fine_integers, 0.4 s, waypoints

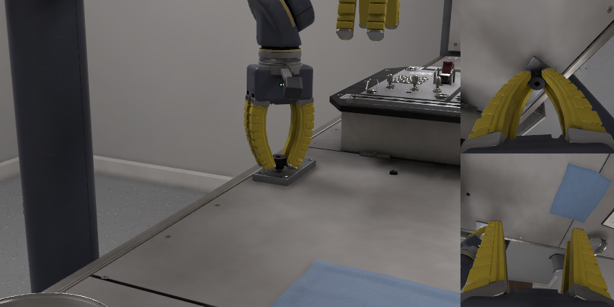R 591 -529 1030, 0 0 -100, -20 -98 0, 110. L 478 -279 803, 0 -4 -100, -93 -37 1, 18. Camera 540 -1278 1103, -13 95 -27, 99 13 0
59101,-52934,103036,31211,-3137,11,11012,47816,-27876,80324,25727,-17503,375,1822

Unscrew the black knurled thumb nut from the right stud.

59107,-52925,103035,31210,-3139,10,11014,47838,-27912,80319,25729,-17501,374,43
